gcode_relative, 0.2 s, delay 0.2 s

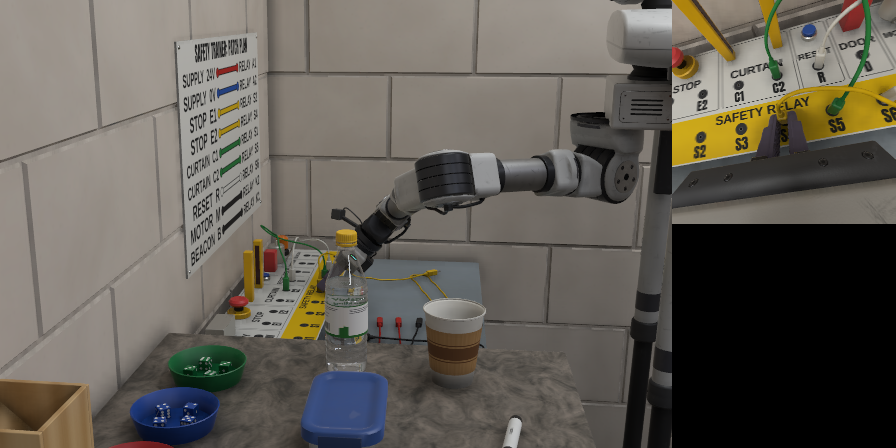R 802 -55 60, 67 7 -74, 10 -100 0, 12. Base. Camera 363 1634 641, 23 -94 -25, -97 -24 0

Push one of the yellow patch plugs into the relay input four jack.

G91 G1 X0.0 Y0.0 Z0.0 A0.0 B0.0 C0.0 S23.2
